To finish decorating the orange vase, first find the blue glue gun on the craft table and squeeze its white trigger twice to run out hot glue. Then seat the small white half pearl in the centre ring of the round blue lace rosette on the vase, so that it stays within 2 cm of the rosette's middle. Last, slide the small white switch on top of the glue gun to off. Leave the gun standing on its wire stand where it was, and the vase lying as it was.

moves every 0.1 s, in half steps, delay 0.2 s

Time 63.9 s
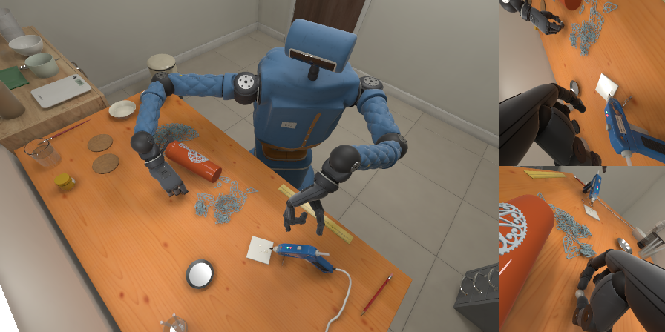C554 R439696365500600500568500427002t517533607i525558609m506545564r486542556e420645457 L541656313506567426594471482046t517496623i527412625m506456574r487460566e620642379

R509468513
R510466517
R509470521
R509472521
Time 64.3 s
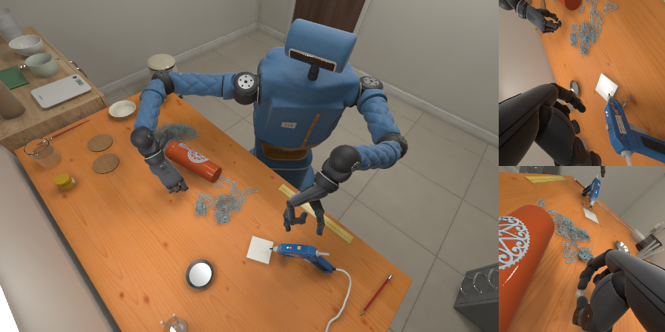C554 R440690368500600500568500427002t517533607i525558609m506545564r486542556e420644460 L541656313506567426594471482046t517496623i527412625m506456574r487460566e620642379

R509470521
R510470522
R510472524
R510474524
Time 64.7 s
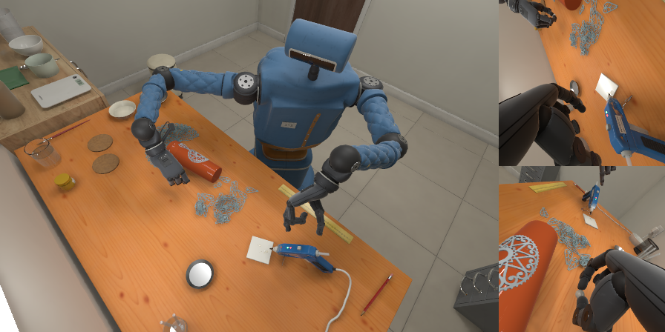C554 R442685372500600500568500427002t517533607i525558609m506545564r486542556e421642464 L541656313506567426594471482046t517496623i527412625m506456574r487460566e620642379

R510474524
R512474524e501502511
R514476525
R516478525
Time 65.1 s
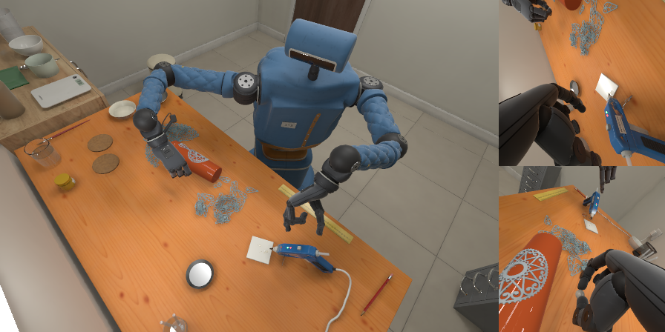C554 R444680376500600500568500427002t517533607i525558609m506545564r486542556e421641469 L541656313506567426594471482046t517496623i527412625m506456574r487460566e620642379

R517480528
R517482528
R517484528
R519488528
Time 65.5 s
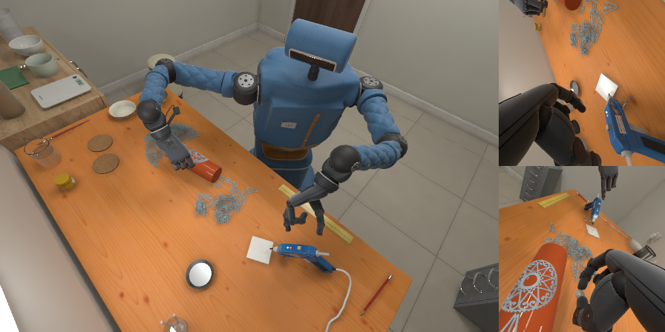C554 R447676382500600500568500427002t517533607i525558609m506545564r486542556e422639474 L541656313506567426594471482046t517496623i527412625m506456574r487460566e620642379

R519490528
R518492530
R520494531
R521498529
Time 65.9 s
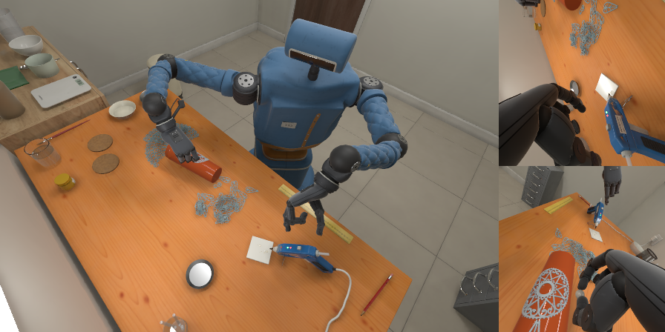C554 R450674388500600500568500427002t517533607i525558609m506545564r486542556e424638479 L541656313506567426594471482046t517496623i527412625m506456574r487460566e620642379

R519500528
R519504528
R519506528
R517506521
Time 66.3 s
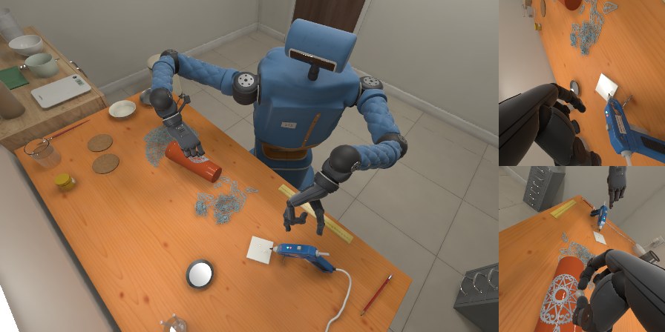C554 R455675394500600500568500427002t517533607i525558609m506545564r486542556e426636486 L541656313506567426594471482046t517496623i527412625m506456574r487460566e620642379

R512504516
hold
hold
R502498501
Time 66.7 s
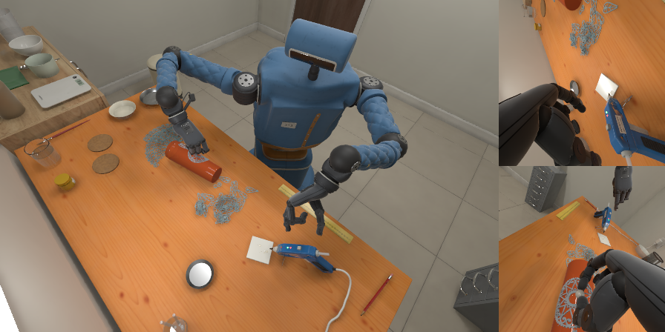C554 R457676398500600500568500427002t517533607i525558609m506545564r486542556e427636489 L541656313506567426594471482046t517496623i527412625m506456574r487460566e620642379

hold
hold
R501506498
R500514494
R500512494
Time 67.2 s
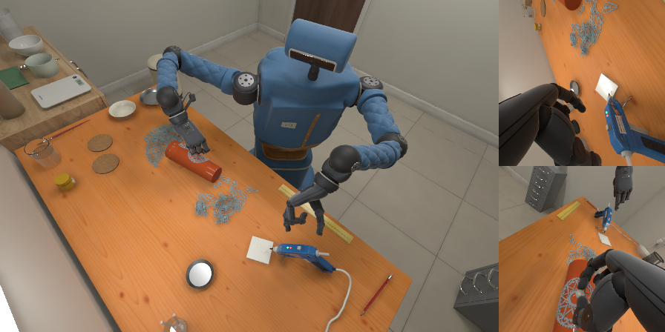C554 R457677397500600500568500427002t517533607i525558609m506545564r486542556e427636488 L541656313506567426594471482046t517496623i527412625m506456574r487460566e620642379

R501508496
R501504498
R500502500
R500500500
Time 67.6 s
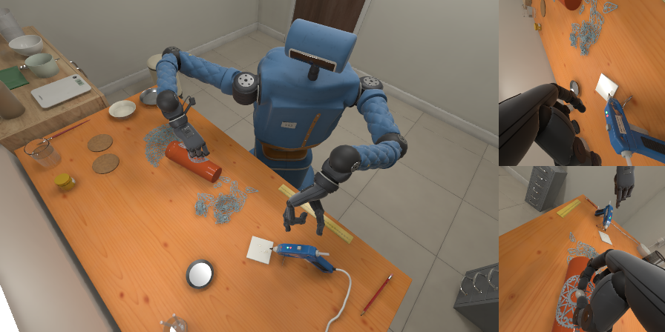C554 R457680396500600500568500427002t517533607i525558609m506545564r486542556e426636487 L541656313506567426594471482046t517496623i527412625m506456574r487460566e620642379

hold
R502498501
hold
hold
